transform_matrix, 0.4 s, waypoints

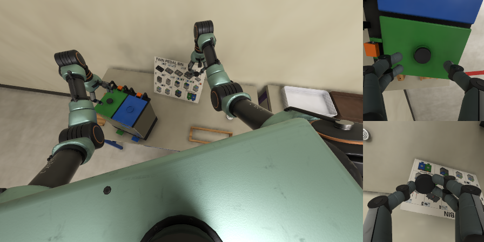R 642 -266 364, 0 0 -100, 26 97 0, 25, tips 0 -21 145, 12 22 146, -12 21 146. L 628 286 348, 0 0 -100, -82 57 0, 69, tips 0 43 145, 12 -43 146, -12 -43 146. Base. Camera 114 -17 916, 40 -11 -91, -27 -96 0
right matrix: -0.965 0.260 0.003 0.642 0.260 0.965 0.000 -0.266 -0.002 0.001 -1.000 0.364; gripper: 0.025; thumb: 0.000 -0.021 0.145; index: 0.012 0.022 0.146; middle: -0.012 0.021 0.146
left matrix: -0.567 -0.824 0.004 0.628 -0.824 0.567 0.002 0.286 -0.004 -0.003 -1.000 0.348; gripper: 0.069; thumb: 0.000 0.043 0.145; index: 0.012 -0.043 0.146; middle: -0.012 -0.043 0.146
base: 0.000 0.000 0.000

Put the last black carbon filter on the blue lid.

right matrix: -0.965 0.260 0.001 0.643 0.260 0.965 0.000 -0.266 -0.001 0.000 -1.000 0.367; gripper: 0.011; thumb: 0.000 -0.009 0.141; index: 0.012 0.013 0.143; middle: -0.012 0.010 0.142
left matrix: -0.567 -0.824 0.002 0.627 -0.824 0.567 0.001 0.287 -0.002 -0.001 -1.000 0.365; gripper: 0.070; thumb: 0.000 0.044 0.145
